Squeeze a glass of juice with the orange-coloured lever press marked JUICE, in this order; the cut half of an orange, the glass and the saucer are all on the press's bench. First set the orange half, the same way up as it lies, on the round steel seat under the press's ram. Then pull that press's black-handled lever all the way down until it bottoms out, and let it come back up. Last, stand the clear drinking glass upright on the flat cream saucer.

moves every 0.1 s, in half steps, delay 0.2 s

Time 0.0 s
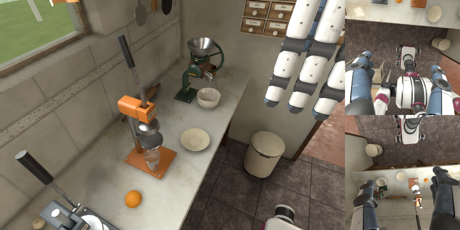C544 R585526357500600500452500412126t500425645i523574647m500574647r477574647e653508371 L535531304500600500548500588126t500576645i523426647m500426647r477426647e579508248

hold
R500504500 L500504500
R498514501e503510492 L498514501e513510509
R498528501e503522488 L498528501e521524517
R496540502e500536489 L497542503e520536520
R495552504499500498500e497544503 L496552502499500498500e516540515
R495558502e495550522 L496558502e499542498
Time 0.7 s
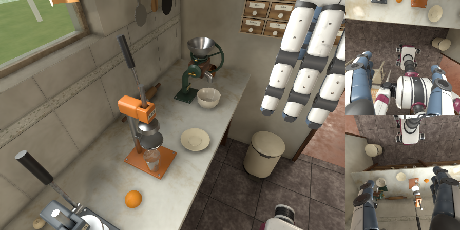C544 R585532357500600500452500412126t500425645i523574647m500574647r477574647e653512370 L535537304500600500548500588126t500576645i523426647m500426647r477426647e582512250

R495554502e490552531 L496554502e474544481
R489552505497500499500e482552528 L496546502e457548473
R478558510496500495500e471554524 L496544502499500498500e448554473
R470564516497500493500e463554521 L496546502e442556474
R463568521496500491500e457554522 L495546502e440558474
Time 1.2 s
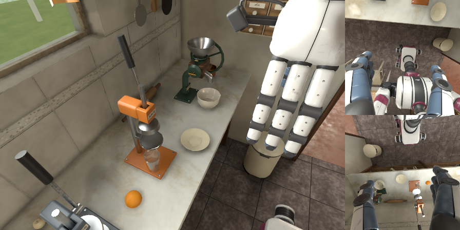C544 R582547358502600498452499412126t500425645i523574647m500574647r477574647e649526376 L534551305501600499548500588126t500576645i523426647m500426647r477426647e575524246

R463570521496500491500e455554522 L496542502e440558479
R460576523496500491500e452556526 L498544501e438562480
R456580524493500490500e451558527 L493550503499500498500e438564489
R456580524493500490500e448560526 L476562511498500495500e442564507
R452584526494500487500e443564528 L460580523495500489500e441566525
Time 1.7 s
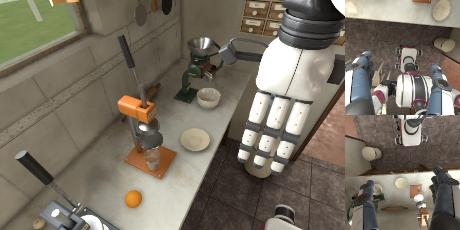C544 R572566364510599494452500412126t500425645i523574647m500574647r477574647e637541383 L533563305501600499548500588126t500576645i523426647m500426647r477426647e560540240

R454582525494500487500e441564529 L454584525494500487500e442566533
R463566519493500490500e451560527 L462568522493500490500e450560531
R479538512e471538518 L477540513495500494500e468540521
hold
hold
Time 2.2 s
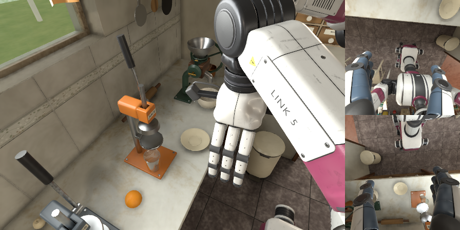C544 R562584370519597489452500412126t500425645i523574647m500574647r477574647e625556389 L523581311510599494548500588126t500576645i523426647m500426647r477426647e547555247

hold
R495508502
hold
Lt500497500i500503500m500503500r500503500
L502502499506504504500t500489500i500511500m500511500r500511500
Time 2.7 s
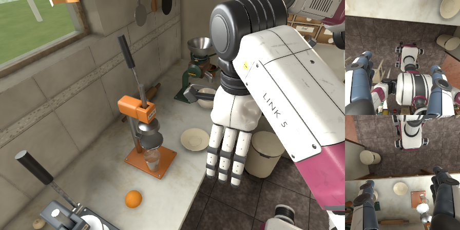C544 R562585370519598489452499412126t500425645i523574647m500574647r477574647e625555389 L523581311510599494548500588126t500576645i523426647m500426647r477426647e546555247

L495510502512510508500t500488500i500512500m500512500r500512500e491506471
L480524509519514509500t500490500i500511500m500511500r500511500e482514460
L470538516525518511500t500499501i500500501m500500501r500500501e469524455
L463552521527520512500t500504500i500501500m500501500r500501500e454538451
L457562526529522511500t500500499i500502499m500502499r500502499e442550454
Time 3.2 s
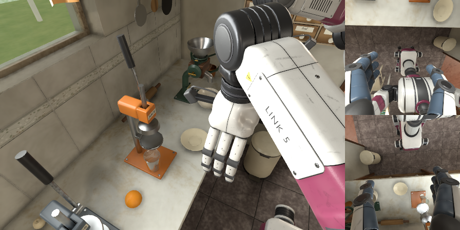C544 R562585370519598489452499412126t500425645i523574647m500574647r477574647e625556389 L521584312505600504554494584106t500564645i523439647m500439647r477439647e545556242

L448572530529522511500t500497499i500503499m500503499r500503499e437560458
L444578532529522511500t500495499i500502499m500502499r500502499e443560462
L442580533529522511500t500494500i500502500m500502500r500502500e451558465
L442582533529520511500t500487502i500507501m500507501r500507501e457558467
L442586533527520512500t500499500i500499500m500499500r500499500e459560472
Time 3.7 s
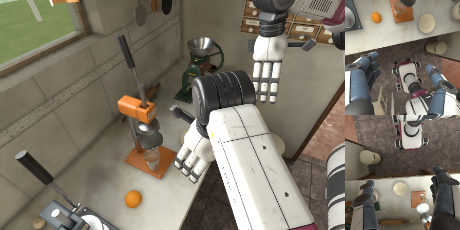C544 R562584369519598489452499412126t500425645i523574647m500574647r477574647e625556389 L508601320498596528571482568104t500563645i523441646m500441646r477441646e531569231

L440588532527520512500i500498500m500498500r500498500e461562476
L441590533525518513500e465560481
L444588532525516513500e471554485
L446590531525516513500
L443592530525516513500
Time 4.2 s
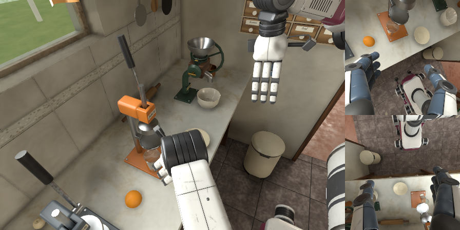C544 R563584369519598489452499412126t500425645i523574647m500574647r477574647e625556389 L492625330495585552585476547101t500560645i523441647m500441647r477441647e519587225

L445594529524514515500
L450594529525514517500
L451596529525512517500e474580496
L453598528526510519500
L457602526527510521500
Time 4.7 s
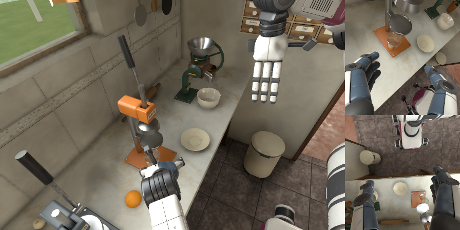C544 R563584369519598489452499412126t500425645i523574647m500574647r477574647e625556389 L478649338493571570593479530102t500561645i523441647m500441647r477441647e512604224

L463602525526508523500
L473596523527504525500
L485588524525502526500
L491570524521502521500
L495552524516502515500
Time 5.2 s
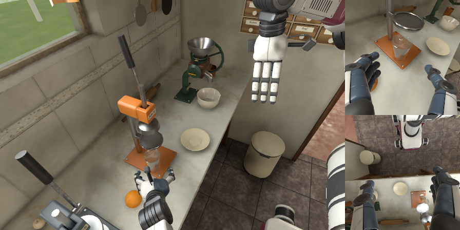C544 R562585369519598489452499412126t500425645i523574647m500574647r477574647e625556389 L470671345487553584598492520102t500561645i523441647m500441647r477441647e509621224

L498530514510502508500
L501512506
hold
hold
hold
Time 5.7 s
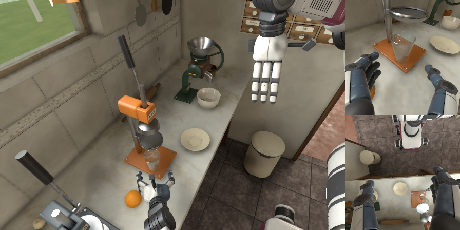C544 R563584369519598489452499412126t500425645i523574647m500574647r477574647e625556389 L470679349484543589598500518102t500561645i523441647m500441647r477441647e508634226

hold
L494508525
L489514549
L488518565e493526562
L487514563
L489508553
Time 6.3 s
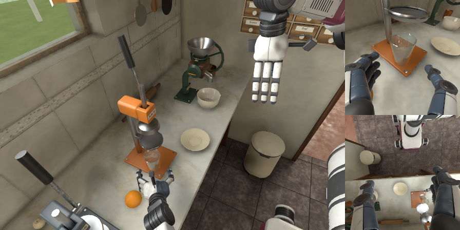C544 R562585369519598489452499412126t500425645i523574647m500574647r477574647e625556389 L468682355484543589598500518102t500561645i523441647m500441647r477441647e507637234

L493502543
L494502536
L492504532
L494504520
hold
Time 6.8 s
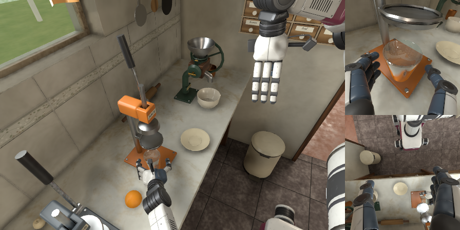C544 R563584369519598489452499412126t500425645i523574647m500574647r477574647e625556389 L466683368484543589598499518102t500561645i523441647m500441647r477441647e507641246

L500498500
hold
hold
Lt500491500i500508500m500508500r500508500
Lt500487500i500512500m500512500r500512500
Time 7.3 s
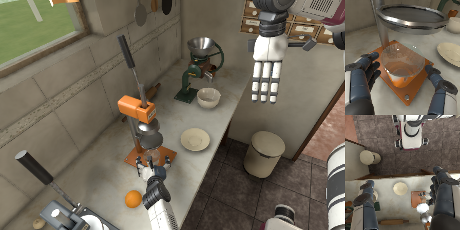C544 R563584369519598489452499412126t500425645i523574647m500574647r477574647e625556389 L466683370484543589598500518102t500561645i523441647m500441647r477441647e507641247

Li500512500m500512500r500512500
Li500512500m500512500r500512500
Lt500496500i500512500m500512500r500512500
Lt500496500i500512500m500512500r500512500
Lt500493500i500505500m500505500r500505500
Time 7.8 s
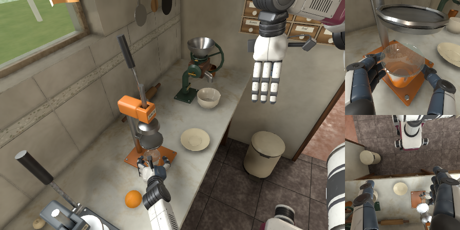C544 R562585369519598489452499412126t500425645i523574647m500574647r477574647e625556389 L466683370484543589598500518074t500549645i523458647m500458647r477458647e507641247

Lt500491500i500504500m500497500r500504500
Lt500490500
Lt500498500m500503500
Lt500491499i500508499m500510499r500506499
Lt500483497i500513498m500514498r500511498
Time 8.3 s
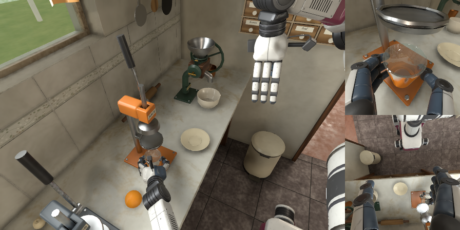C544 R562585369519598489452499412126t500425645i523574647m500574647r477574647e625556389 L466683370484543589598500518064t500542645i523463647m500460647r477464647e507641247

L501500506t500479496i500514498m500513498r500512498
L502496514t500478495i500514497m500514498r500513498
L502494523t500480496m500513498r500512498
L501494526t500483497i500512498m500512499r500511499
L501498526500498500500t500484498m500510499r500510499
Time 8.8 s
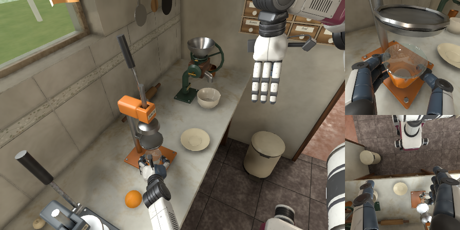C544 R562585369519598489452499412126t500425645i523574647m500574647r477574647e625556389 L466683372484543589598500518059t500541645i523466646m500464646r477466646e507640250

L503498525t500485498i500510499r500509499
L502500523m500509499
L502504523t500486498r500508499
L501504517i500509499
L502502510m500508499
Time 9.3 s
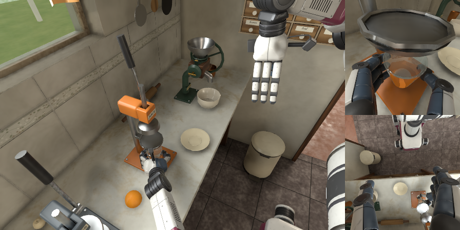C544 R562584369519598489452499412126t500425645i523574647m500574647r477574647e625556389 L466683379483543589598499519060t500542645i523466647m500464647r477466647e508640257

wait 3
Lt500490499i500507499m500506499r500506499
Lt500497500i500502500m500502500r500502500
Lt500501500i500499500m500499500r500499500
Lt500502500i500498500m500498500r500498500
Lt500503500i500496500m500496500r500496500
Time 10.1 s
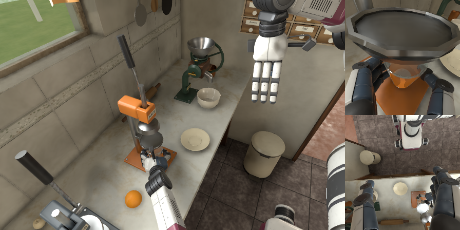C544 R562585369519598489452499412126t500425645i523574647m500574647r477574647e625556389 L466683380483543589598500519063t500544645i523464647m500463647r477465647e508640258

Lt500504500i500496500m500495500r500495500
Lt500512500i500485500m500487500r500485500
Lt500514500i500482500m500483500r500481500
Lt500510500
hold
Lt500501500
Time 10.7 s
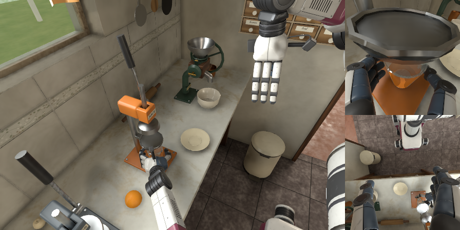C544 R562585369519598489452499412126t500425645i523574647m500574647r477574647e625556389 L466683380483543589598500519088t500555645i523449647m500449647r477449647e508640258

hold
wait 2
L500500496
L502496475501500502500
L502492446503498503500
L494490419505494506500
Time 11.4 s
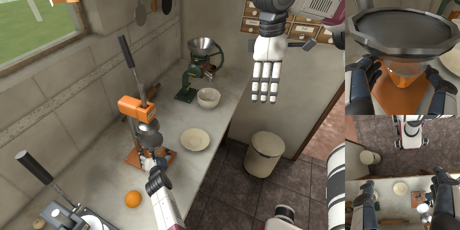C544 R562585369519598489452499412126t500425645i523574647m500574647r477574647e625556389 L466683379483543589598500519095t500557645i523445647m500444647r477444647e508640258

L483490404508490512500
L474488400507486515500
L470486399505484515500e503406448
L465480399499480513500e510398463
L467480398496478511500e515410465
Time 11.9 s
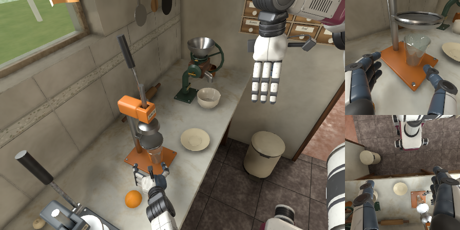C544 R562585369519598489452499412126t500425645i523574647m500574647r477574647e625556389 L461680354470535589595509529095t500557645i523445647m500444647r477444647e506624237

L467480398492478510500
L472484403489478509500
L477494429490480507500
L482506455491484504500
L489510481495490502500
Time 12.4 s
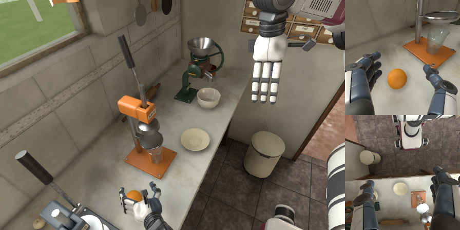C544 R562585369519598489452499412126t500425645i523574647m500574647r477574647e625556389 L454676329450536579587519546095t500557645i523445647m500444647r477444647e511604229

L493504494
hold
hold
hold
L493514514t500497500
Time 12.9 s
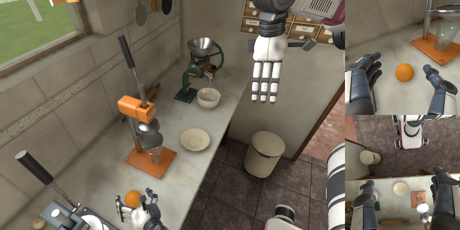C544 R562584369519598489452499412126t500425645i523574647m500574647r477574647e625556389 L452677327446537576584521549095t500557645i523445647m500444647r477444647e511602230

L486528526t500493500i500502500m500502500r500502500
L481542531t500498500i500499500m500499500r500499500
L480546529t500495500i500502500m500502500r500502500
L486540522t500491500i500504500m500504500r500505500
L491532515t500488500i500506500m500506500r500507500
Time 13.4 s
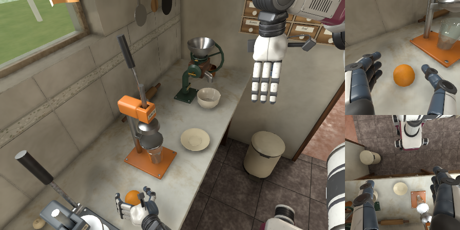C544 R562585369519598489452499412126t500425645i523574647m500574647r477574647e625556389 L448685332447537576585521549091t500553645i523445647m500444647r477444647e508610237

L495526509t500490500i500505500m500505500
L496524506t500508500i500499500m500499500r500498500
L497520503r500497500
L497514503
hold
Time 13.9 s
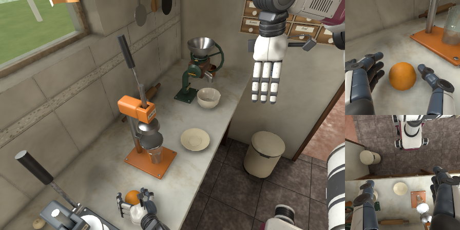C544 R562585369519598489452499412126t500425645i523574647m500574647r477574647e625556389 L447692335447537576584521549084t500550646i523449647m500448647r477448647e507616240

L500502500
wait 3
Lt500483500i500496501m500497500r500513501
Li500495501r500512501
Li500495500r500510501
Li500495500r500508502
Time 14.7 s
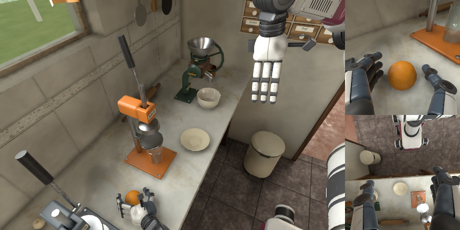C544 R562585369519598489452499412126t500425645i523574647m500574647r477574647e625556389 L447693335446537576584521549088t500552645i523447647m500447647r477449647e507617241

Li500495500r500508501
Li500495500r500509501
Lt500497499i500495500r500510500
Lt500495498i500495500r500511500
Lt500492497i500495499
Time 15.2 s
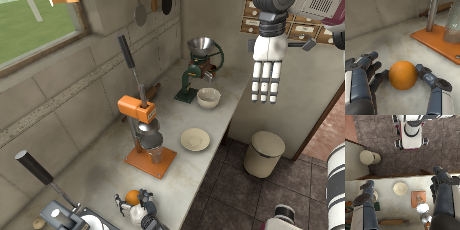C544 R562585369519598489452499412126t500425645i523574647m500574647r477574647e625556389 L447693335446537576584521549077t500539645i523437648m500445647r477463649e507617241

Lt500490497i500495499r500510499
Lt500489497i500495499
Lt500488498
hold
L502486504500502500500
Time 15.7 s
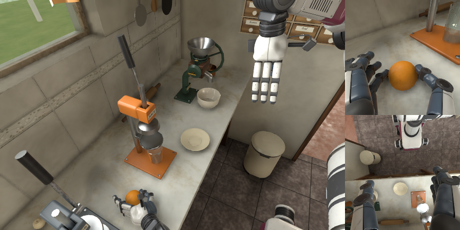C544 R562585369519598489452499412126t500425645i523574647m500574647r477574647e625556389 L447693335446537576584521549074t500537643i523430647m500445647r477462650e507617241

L505462506500504500500
L517436519500506500500
L535422534500510500500
L552418547500512500500
L560422550500514500500
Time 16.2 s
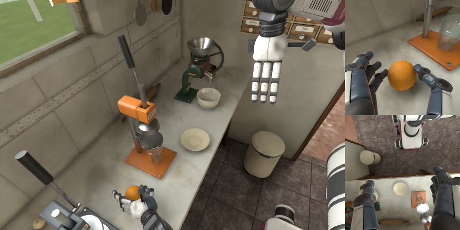C544 R563584369519598489452499412126t500425645i523574647m500574647r477574647e625556389 L451681339450537578586521545073t500535643i523429647m500445647r477460650e508608240

L566426549500514500500
L571426545500516500500
L570424539500516500500
L568422533500516500500
L554432533500516500500
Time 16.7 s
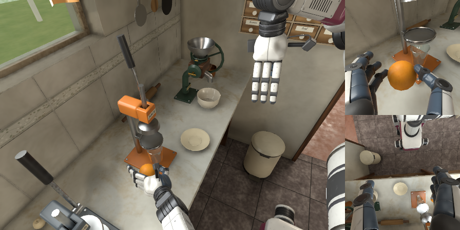C544 R562585369519598489452499412126t500425645i523574647m500574647r477574647e625556389 L468661351460537584592522534073t500535643i523429647m500445647r477460650e514592243

L535450533500514500500
L513472525500510500500
L504488514
hold
hold
